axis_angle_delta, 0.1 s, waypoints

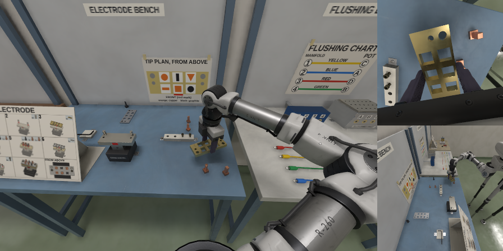R 678 55 104, 0 0 -100, -77 -64 0, 58. Base. Camera 253 23 544, 75 21 -63, 27 -96 0

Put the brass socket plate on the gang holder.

position: -1.1 3.8 1.1; rotation: 0.00 0.00 1.00 15.1; gripper: 4.8
base: 0.0 0.0 0.0
